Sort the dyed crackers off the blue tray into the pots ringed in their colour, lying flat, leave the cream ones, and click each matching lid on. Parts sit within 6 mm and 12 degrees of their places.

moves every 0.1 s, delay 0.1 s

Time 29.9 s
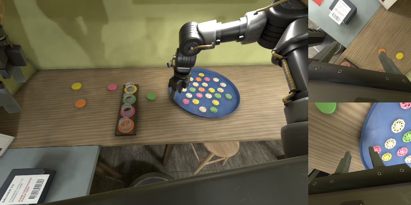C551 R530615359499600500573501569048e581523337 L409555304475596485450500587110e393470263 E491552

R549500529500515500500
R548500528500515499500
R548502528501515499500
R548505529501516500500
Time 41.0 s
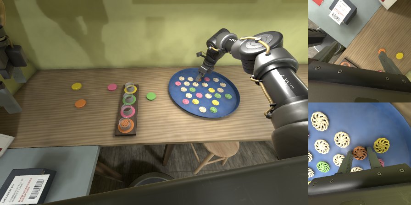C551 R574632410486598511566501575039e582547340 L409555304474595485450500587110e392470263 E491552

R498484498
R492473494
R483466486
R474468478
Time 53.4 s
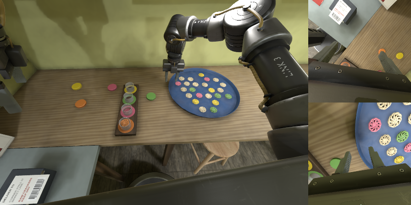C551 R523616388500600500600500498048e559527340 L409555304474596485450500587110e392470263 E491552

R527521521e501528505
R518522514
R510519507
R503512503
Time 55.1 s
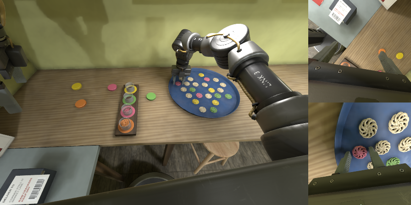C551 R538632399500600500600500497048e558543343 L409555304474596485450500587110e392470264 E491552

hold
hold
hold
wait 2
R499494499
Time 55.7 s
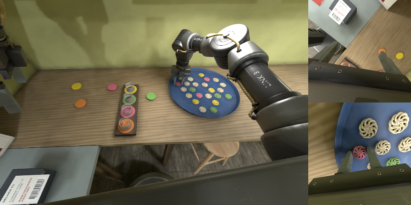C551 R538632399500600500600500497039e557543343 L409555304474596485450500587110e392470263 E491552

R498484498
R493473494
R484467487
R473468479
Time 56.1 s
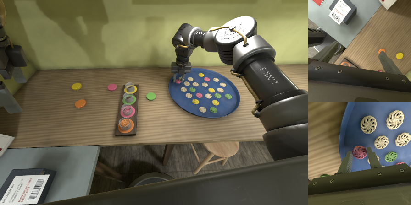C551 R536624397500600500600500497039e559538342 L409555304474595485450500587110e392470263 E491552

R466476473
R461486469
R459494468
R458497467
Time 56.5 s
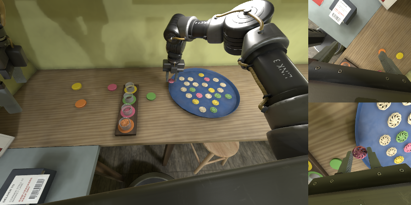C551 R521616386500600500600500497039e560529341 L409555304474595485450500587110e392470264 E491552

R457499467500500501500
R457500467e480492497
R458501467e475492496
R458500466e473496496
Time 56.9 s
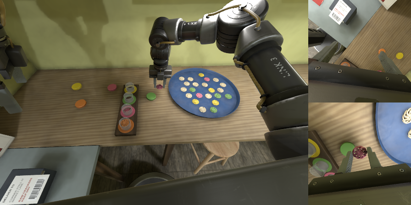C551 R505615374500600501600500497039e554527340 L409555304474595485450500587110e392470263 E491552

R458499467e472498495
R458499468e469499494
R458500467e467501493
R458500467e466499491
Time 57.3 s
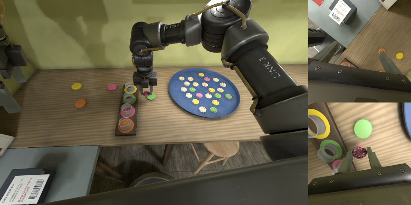C551 R485615359500600501600500497039e541526338 L409555304474595485450500587110e392470263 E491552

R458500467e463495487
R461500470e464496486
R466503473
R474505480
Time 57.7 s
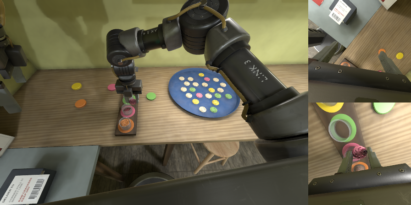C551 R470615347500600501600500497039e527525333 L409555304474595485450500587110e393470263 E491552

R484508487
R492508494
hold
hold
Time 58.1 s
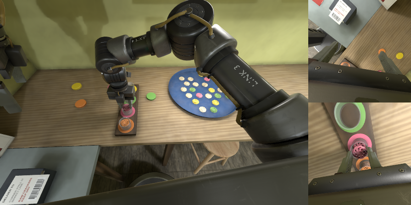C551 R462618340500600500600500497039e519527330 L409555304474595485450500587110e393470263 E491552

hold
R501499499500500500509
hold
R500500500
hold
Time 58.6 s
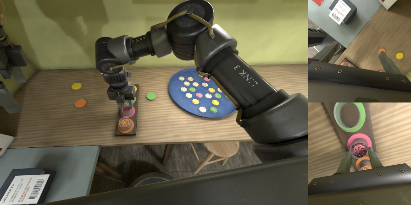C551 R462618340500600500600500497048e519527330 L409555304474596485450500587110e392470263 E491552

R501499500
R508494502500497500500
R516489505500495500500
R530491509500494500500
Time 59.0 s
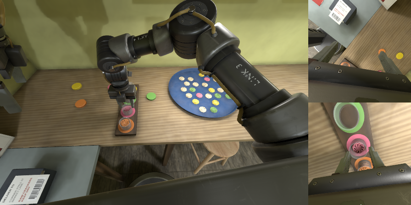C551 R464617341500600501600500500048e521527331 L409555304475596485450500587110e393470263 E491552

R542496513500493500500
R548500515500493500500
R550500516499494500500
R551500515499494500500
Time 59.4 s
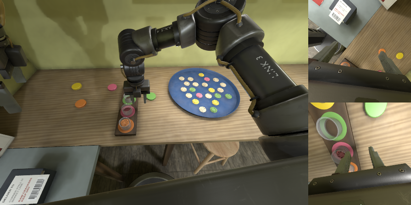C551 R481615346499600501600501510048e535523336 L409555304475596485450500587110e392470263 E491552

R551500515500494499500e544492505
R551500515500493499500
R550499515500493500500
R551500516500494500500
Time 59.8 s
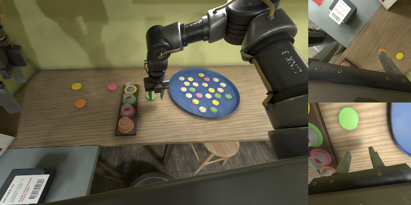C551 R503615353500600500598500519048e555521338 L409555304475596485450500587110e392470263 E491552

R552500516500494500500
R550500515500494500500
R550500515500494499500
R550500515500493499500e535496492
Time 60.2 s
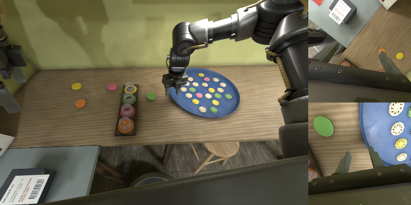C551 R524615359499600500596501528048e574520337 L409555304474596485450500587110e392470263 E491552

R551500516500493500500e535496490
R551501516500494500500
R550503515500494500500e534507491
R550507515500494500500e533514492
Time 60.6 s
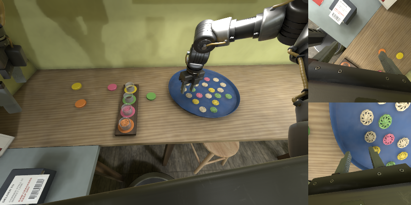C551 R546615366500600500593500537048e589519334 L409555304475596485450500587110e392470263 E491552

R547513514500494500500
R539519512500493499500
R529522509501494499500e514521499
R517521505501496500500e511521500
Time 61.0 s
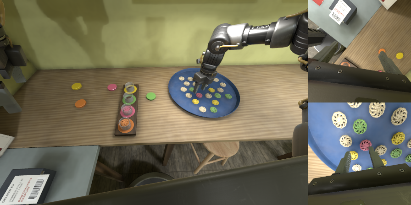C551 R562620371499600500589501545048e601525331 L409554304474595485450500587110e392470263 E491552

R507516502500499500500e505515501
R502509501e499506502
Re499502501
hold
